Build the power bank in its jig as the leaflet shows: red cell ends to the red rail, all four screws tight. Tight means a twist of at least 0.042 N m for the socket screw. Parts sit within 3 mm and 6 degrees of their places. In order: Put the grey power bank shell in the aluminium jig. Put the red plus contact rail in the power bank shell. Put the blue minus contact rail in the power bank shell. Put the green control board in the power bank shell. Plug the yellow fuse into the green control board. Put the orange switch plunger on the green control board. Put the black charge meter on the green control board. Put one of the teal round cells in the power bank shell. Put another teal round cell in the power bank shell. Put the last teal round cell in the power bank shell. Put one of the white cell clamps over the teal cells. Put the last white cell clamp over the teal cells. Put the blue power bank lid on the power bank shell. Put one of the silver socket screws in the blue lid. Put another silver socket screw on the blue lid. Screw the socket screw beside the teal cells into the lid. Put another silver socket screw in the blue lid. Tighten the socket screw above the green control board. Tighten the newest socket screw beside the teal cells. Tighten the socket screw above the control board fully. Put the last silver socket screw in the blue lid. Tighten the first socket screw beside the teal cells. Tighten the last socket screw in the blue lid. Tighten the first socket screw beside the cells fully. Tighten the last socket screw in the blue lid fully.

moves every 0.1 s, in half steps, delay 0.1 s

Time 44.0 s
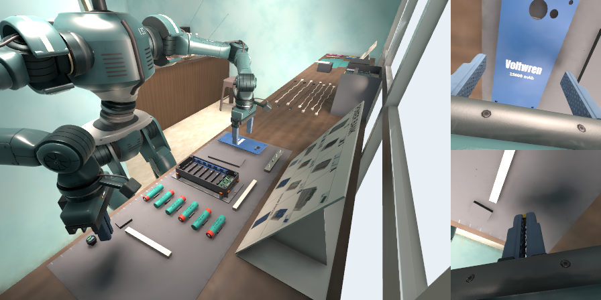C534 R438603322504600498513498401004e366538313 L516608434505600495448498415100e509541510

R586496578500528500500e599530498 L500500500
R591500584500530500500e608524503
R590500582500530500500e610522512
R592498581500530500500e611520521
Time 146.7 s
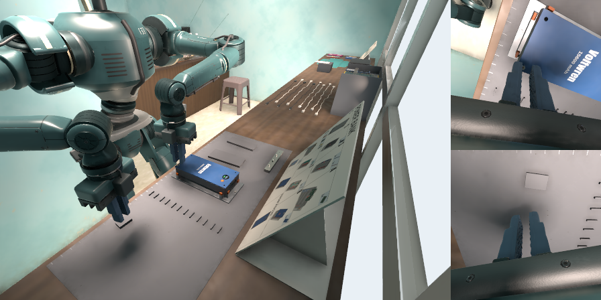C534 R441603328498600503529498596011e367537312 L465600386504600505597497477017e503530447

L551498514500434500500
L562500518500416500500
L574502524500400500500
L582502528500388500500
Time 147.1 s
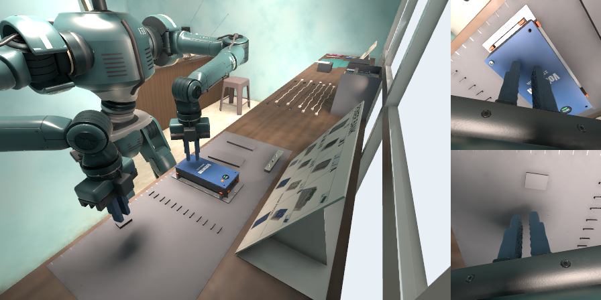C534 R441603328498600503529498596011e367537312 L477600390500600507594497534017e507530455

L579502528498394501500
L565500523498414501500
L550500520500432500500
L543500517501438502500
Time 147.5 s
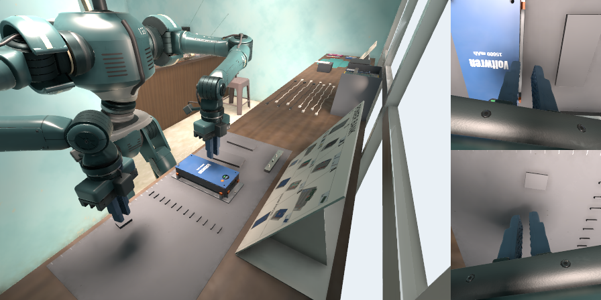C534 R441603328498600503529498596011e367537312 L489600395496600505553498585017e510531464

L543500517501440502500e507492522
L543500517500438500500e506496521
L545502516500438500500e506498521
L544502515500438500500e505500519
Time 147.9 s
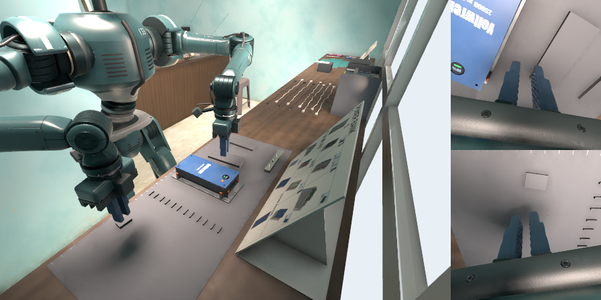C534 R441603328498600503529498596011e367538312 L498600398493600502511498599017e512530469

L546504515500440500500
L545502513500440500500
L546506515500438500500
L548504517500438500500
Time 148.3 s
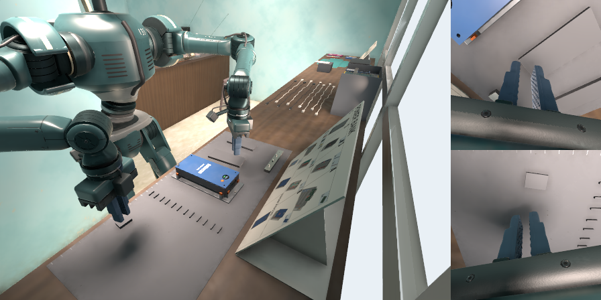C534 R441603328498600503529498596011e367538312 L507601400493600500467498594017e513531473

L546506518500440500500
L545506519500438500500
L545508516500438500500
L546508515500440500500
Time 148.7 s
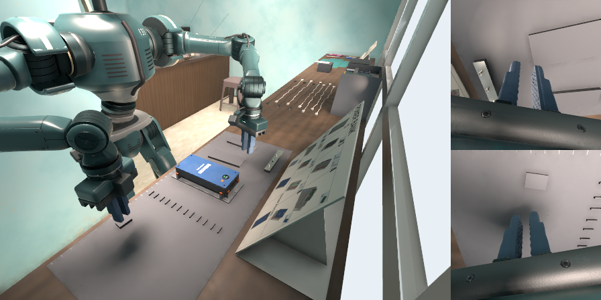C534 R441603328498600503529498596011e367538312 L517602402493600496429498571017e513532477

L556510518500428500500
L570514522500406500500
L575518526502398499500
L569518525502404499500
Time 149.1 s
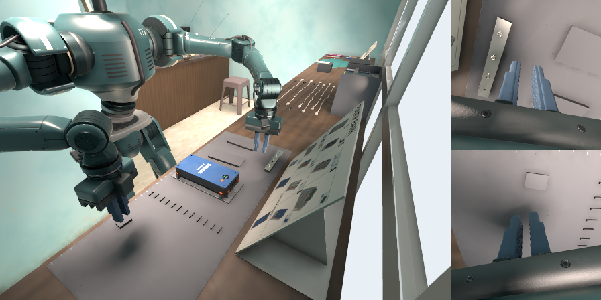C534 R441603328498600503529498596011e367538312 L531605406496600494401497516017e513534478

L557512519500420500500
L546508515499436498500
L534508512499454498500
L522506509502470499500
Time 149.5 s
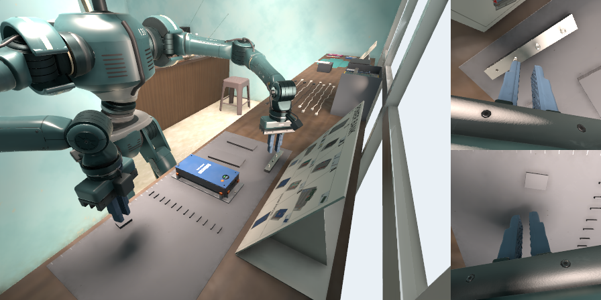C534 R441603328498600503529498596011e367538312 L542607409500600492405498468017e513536478

L511502504500484500500
hold
hold
hold
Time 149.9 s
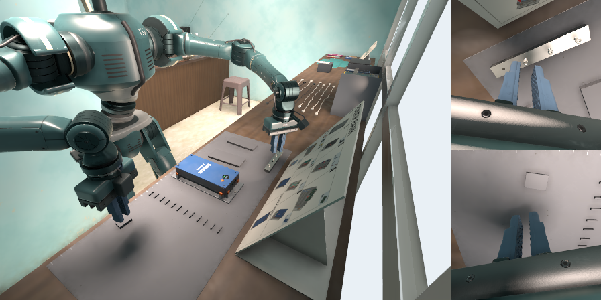C534 R441603328498600503529498596011e367538312 L544608409501600492408498461017e513536478

L504506495
L507512492
L505516494
L502514496
L500512500
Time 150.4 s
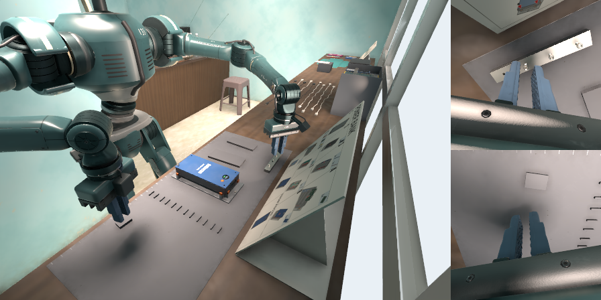C534 R441603328498600503529498596011e367538312 L545610408501600492408498461017e513538476

L500508500
hold
hold
L500500500500500500483
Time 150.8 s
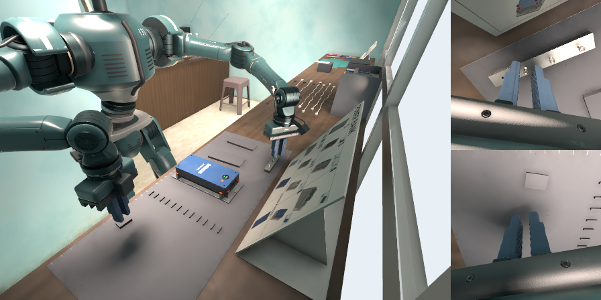C534 R441603328498600503529498596011e367538312 L545612408501600492408498461017e513538476

hold
hold
hold
hold
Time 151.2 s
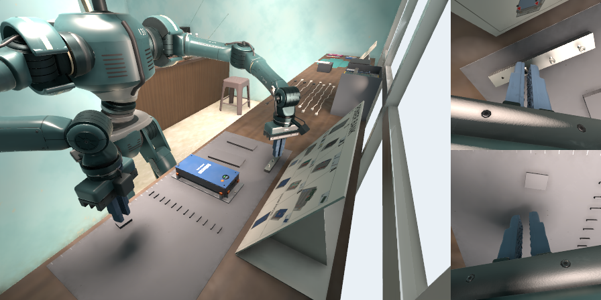C534 R441603328498600503529498596011e367538312 L545612408501600492408498461006e513538476

hold
R501498502500506500500 L497482500
R501496504500514500500 L496464498500494500500
R503498510500524500500 L490442490500480500500e502464503
R505500514500536500500 L480434483500464500500
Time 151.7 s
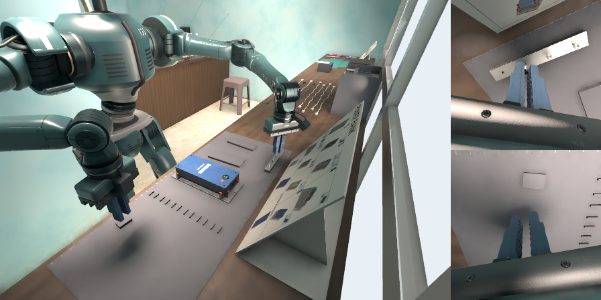C534 R442602329498600503538498593011e368538312 L544605407501600492410498455006e513535477

R509502521500550500500 L468448471500444500500
R511500527500564500500 L455476461501424502500
R514498532500578500500 L447492453501406502500
R515498534500592500500 L440498448500392500500
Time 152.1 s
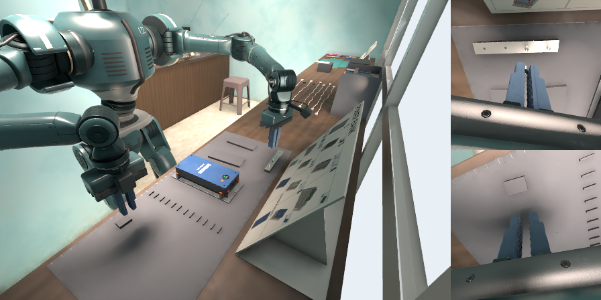C534 R443602334499600504574498567011e371539312 L537598400504600494445498417006e513531473

R516500541500604500500 L436500446500386500500
R517500545500610500500 L437500447500390500500
R515500539500596500500 L449500456500410500500
R510500530500576500500 L462500466500430500500
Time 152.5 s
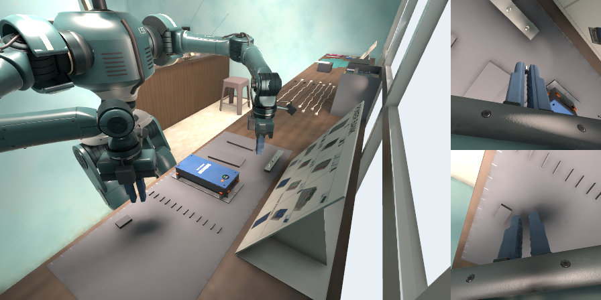C534 R445602343502600503600498500011e378542313 L525598391508600499516498401006e511531465

R510500523502566499500e518504501 L468498471498440501500e492492473
R511500524502568499500e518506501 L467498470498438501500
R514500532500586500500e530508503 L457498460500422500500
R516502541500604500500e538514507 L451498455501408502500
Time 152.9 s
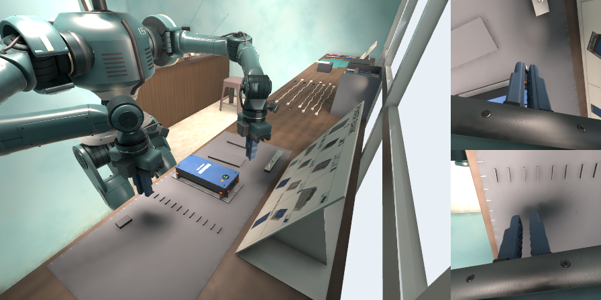C534 R446602349503600502586498449011e383544313 L518597385507600502561498421006e509529458

R515502536500596500500e533518507 L458500461500424500500
R510500530500578500500 L473500475500450500500
R509500526500566500500 L482500483500464500500
R511498527500566500500 L484500485500466500500
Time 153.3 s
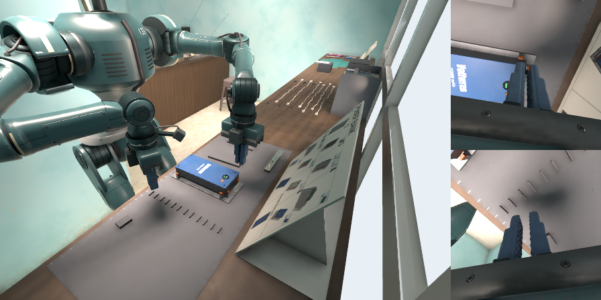C534 R449602357504600499542498409011e389547314 L510597380505600505588498453006e506529452

R514498535500586500500 L485502486500470500500
R514498542500606500500 L489502488500478500500
R515500539500598500500 L492500493500488500500
R512502529500576500500 L499500498
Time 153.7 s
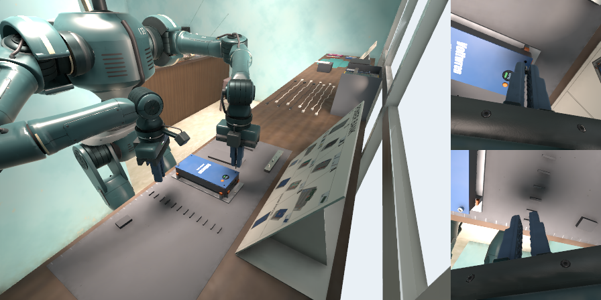C534 R452602366503600497477498403011e396552317 L508597378504600506595498469006e505530450

R509502526500564500500 L500500500
R509500526500566500500
R514500535500586500500
R519502541500606500500
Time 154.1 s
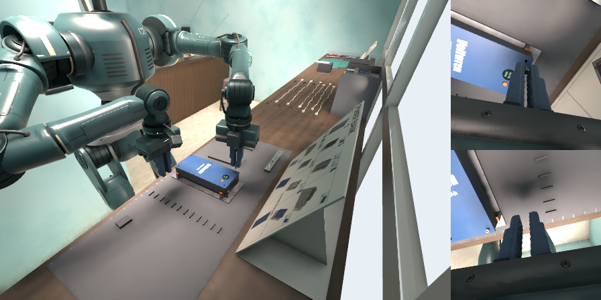C534 R455602372501600496431498427011e401556320 L508597378504600506595498469006e505530450

R520504543500610500500e541524527
R517504540500600500500e538502517
R513502533500586500500e532494513
R510500530500574500500
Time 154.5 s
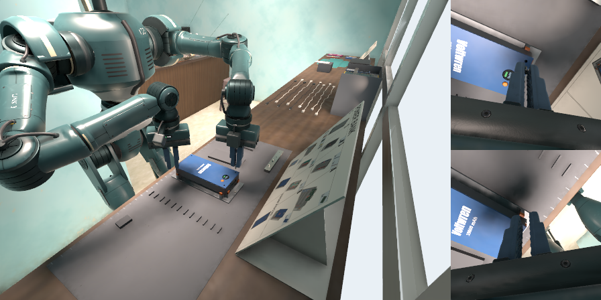C534 R460603381498600496400498491011e409558324 L508597378504600506595498469006e505530450

R508500524500560500500
R508500517500546500500
R506500511500530500500
R500500507500518500500
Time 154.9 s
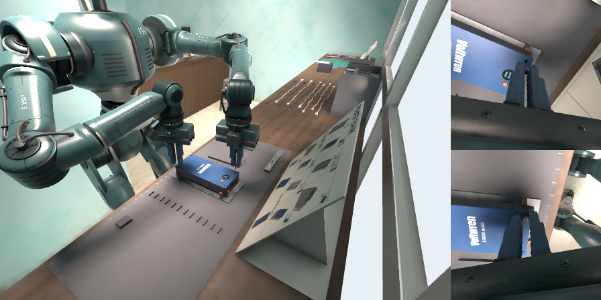C534 R462603384497600497403498526011e412560327 L508597378504600506595498469006e505530450

R500500503500510500500
hold
hold
hold
R500504500500516500500 L501504502
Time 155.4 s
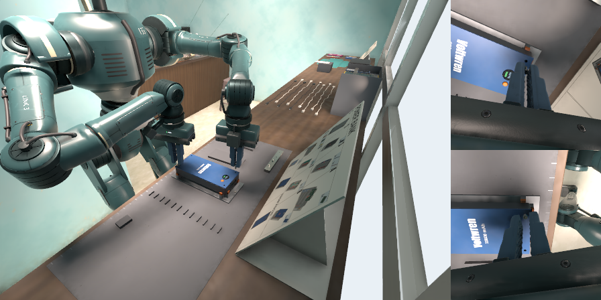C534 R462603385497600497405498530011e412561328 L508597378504600506595498469006e505530450

R500508500500530500500 L501510502
R500510500500524500500 L501514502
R500510500 L501512502500498500500
R498508501 L501510502
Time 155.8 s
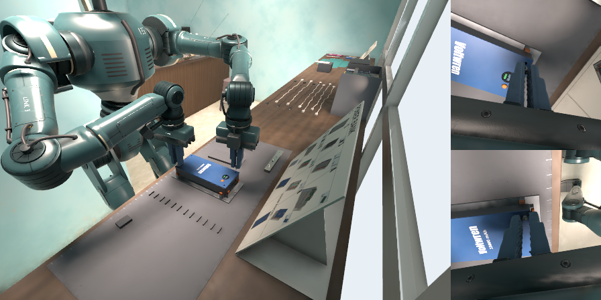C534 R462604384497600498410498544011e412563328 L508599378504600506595498469006e505531450

R497506500 L501508502
hold
L500502500
hold
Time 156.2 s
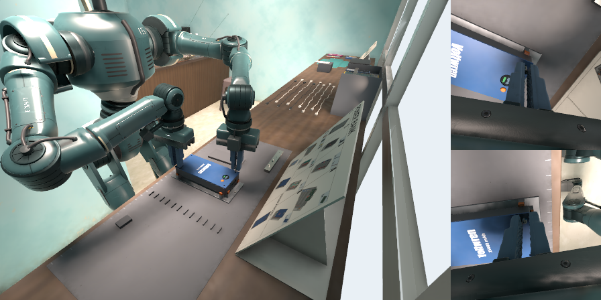C534 R462606384497600498410498543011e411563328 L508601378504600506595498470006e505531450

hold
L500502500
L500504500
L500506500
L500506500
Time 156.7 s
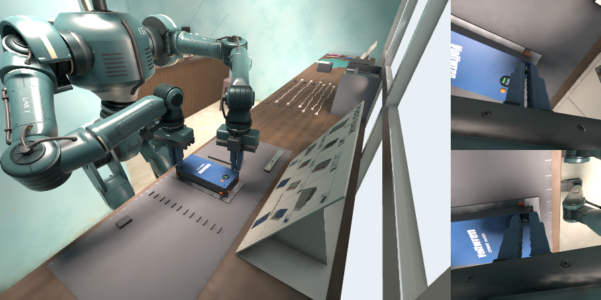C534 R462605384497600498410498543011e411563328 L508601378504600506595498470006e505532450

L499508498
L500500500
hold
hold
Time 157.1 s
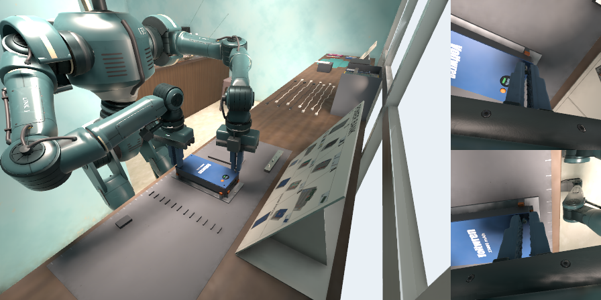C534 R462606384497600498410498543011e411563328 L508601378504600506595498470006e505532450

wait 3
L500502500
L500504500
L500508500
hold
L500510500
hold
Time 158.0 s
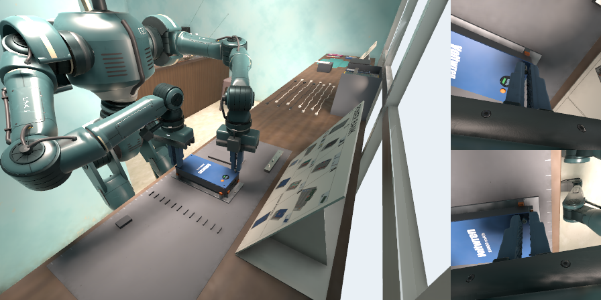C534 R462605385497600498410498543011e411563328 L508601378504600506595498470006e504532450

L500508500
L501508502
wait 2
L502508499
L500508500
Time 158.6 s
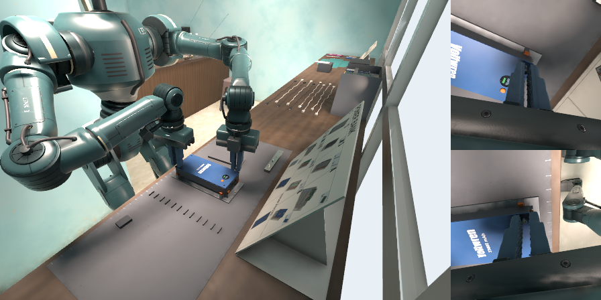C534 R462605385497600498410498543011e411563328 L508601378504600506595498470006e504532450

L498508504
hold
L499508506
L500508507
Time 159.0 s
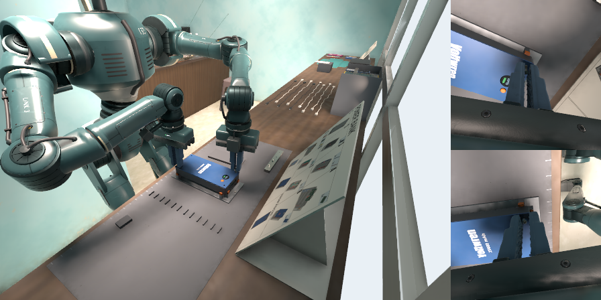C534 R462605384497600498410498543011e411563328 L508601378505600505595497470006e505532450

L502508509
hold
L504510505
L504510502
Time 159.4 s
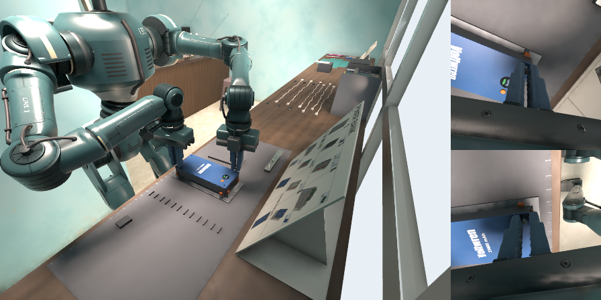C534 R462605384497600498410498543011e411563328 L508601379504600505595498470006e505532451

L503508500
L503508498
L504508495
hold
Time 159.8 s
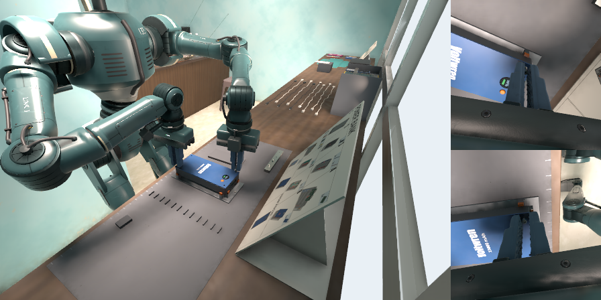C534 R462605385497600498410498543011e411563328 L508601379504600506595498470006e504532450

L499508496
L498508497
L496508495
L498508501
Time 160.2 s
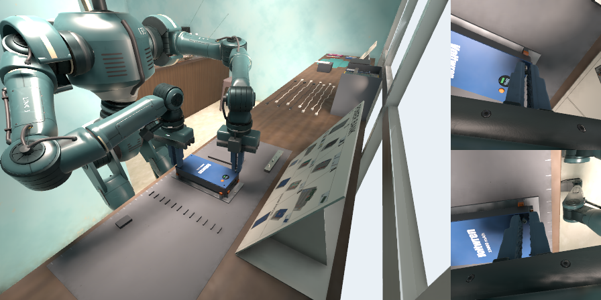C534 R462605385497600498410498543011e411563328 L508602378504600506595498470006e504532449

hold
L501508504
hold
L501510502
hold
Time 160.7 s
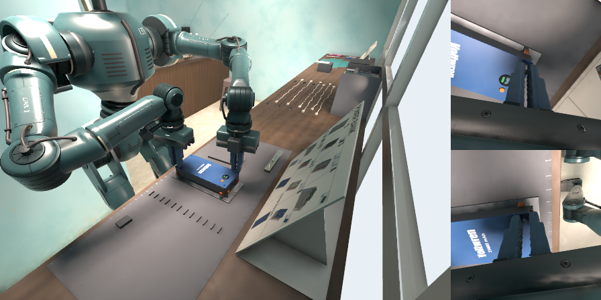C534 R462605384497600498410498543011e411563328 L508602378504600505595498470006e504532450

hold
L500508503500502500500
hold
hold
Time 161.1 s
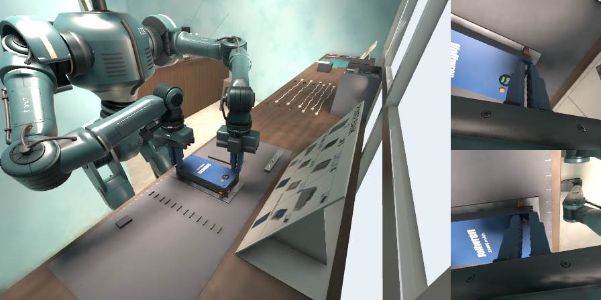C534 R462605384497600498410498543011e411563328 L508602378504600505595497469006e504532450

L498508504
L496508505
L495508506
L495508506
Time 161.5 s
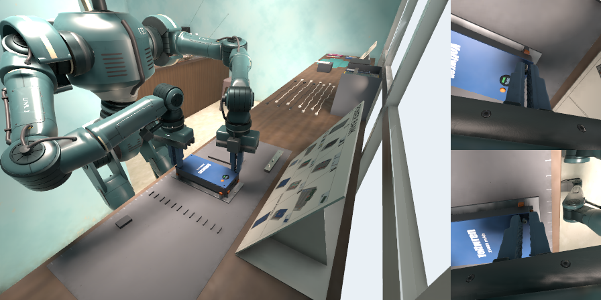C534 R462605384497600498410498543011e411563328 L508602378505600505595497469006e505532450

L494510509
L497508510
L497508510
L499510508
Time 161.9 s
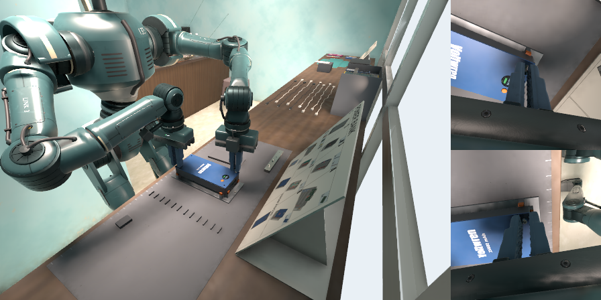C534 R462605384497600498410498543011e411563328 L507602378505600504595497469006e505532451

L502510509
hold
hold
L504508505
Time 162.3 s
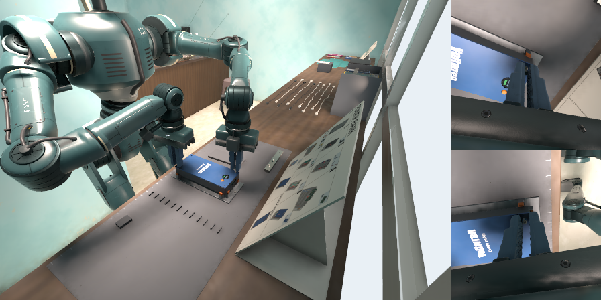C534 R462605384497600498410498543011e411563328 L508602379504600505595497469006e505532452

L505510504
hold
L503508500
hold
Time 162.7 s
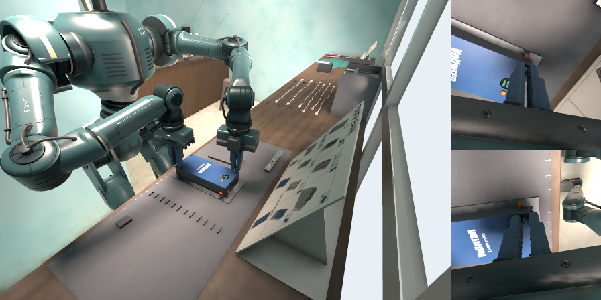C534 R462605385497600498410498543011e411563328 L508602379504600505595498469006e505532451

hold
L501508502
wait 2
L502508499
L505508496
